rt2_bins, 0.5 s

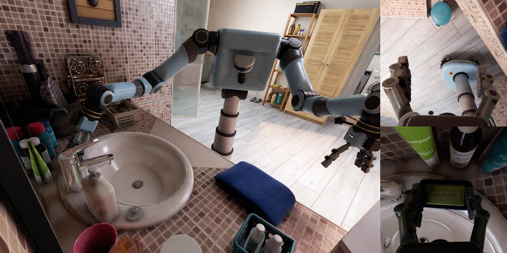R 562 -691 50, 38 -40 -83, -79 -61 -7, 72. L 615 241 105, -1 0 -100, 0 -100 0, 104. Camera 1065 -303 458, -88 4 -47, 0 100 9

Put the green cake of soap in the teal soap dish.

0 128 128 128 128 128 128 54 128 128 128 128 128 128 0
